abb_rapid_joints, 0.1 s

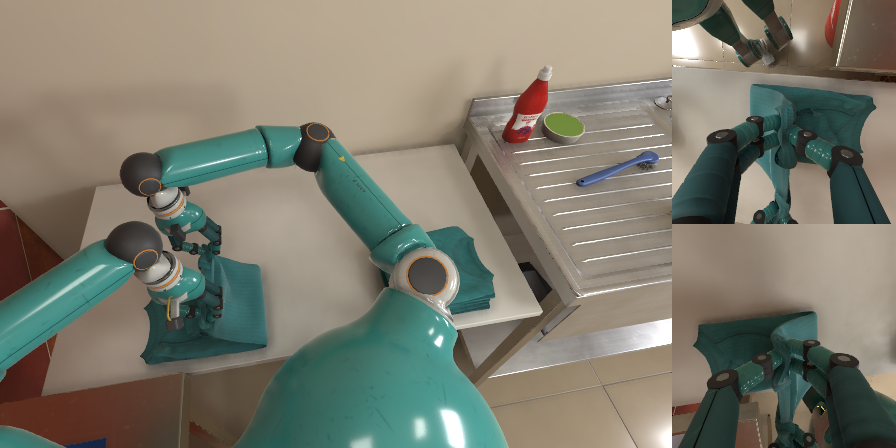R joints 127 42 -71 87 106 -107 -159, 489 -36 154, -9 -13 -99, -57 -81 16, 0, tips 0 -8 144, 12 9 146, -12 9 146. L joints 131 60 -73 120 117 -85 -35, 372 47 154, -9 -12 -99, 57 81 -15, 3, tips 0 9 143, 12 -10 145, -12 -10 145. Torso joints 355. Base. Camera -20 96 842, 42 -43 -80, -72 -70 0
T_ROB_R: MoveAbsJ [127.4,42.1,-70.7,87.1,105.7,-107.2,-159.1], vmax, fine, tool0;
T_ROB_R: g_MoveTo 0.4;
T_ROB_R: Set_thumb [0.0,-8.3,143.5];
T_ROB_R: Set_index [11.5,9.4,145.6];
T_ROB_R: Set_middle [-11.5,9.1,145.6];
T_ROB_L: MoveAbsJ [130.7,60.1,-72.8,120.1,117.0,-84.9,-34.9], vmax, fine, tool0;
T_ROB_L: g_MoveTo 2.6;
T_ROB_L: Set_thumb [0.0,9.2,143.1];
T_ROB_L: Set_index [11.5,-10.5,145.2];
T_ROB_L: Set_middle [-11.5,-10.4,145.5];
Set_torso [355.1];
Set_base [0.0,0.0,0.0];

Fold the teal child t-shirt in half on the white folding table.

T_ROB_R: MoveAbsJ [127.4,42.3,-70.7,87.3,105.7,-107.2,-159.1], vmax, fine, tool0;
T_ROB_R: g_MoveTo 0.0;
T_ROB_R: Set_thumb [0.0,0.6,139.6];
T_ROB_R: Set_index [11.5,1.4,142.4];
T_ROB_R: Set_middle [-11.5,1.4,142.4];
T_ROB_L: MoveAbsJ [130.8,60.0,-72.7,120.2,117.0,-84.9,-34.7], vmax, fine, tool0;
T_ROB_L: g_MoveTo 0.0;
T_ROB_L: Set_thumb [0.0,1.7,139.9];
T_ROB_L: Set_index [11.5,-3.8,142.4];
T_ROB_L: Set_middle [-11.5,-2.7,142.5];
Set_base [19.3,27.1,0.0];
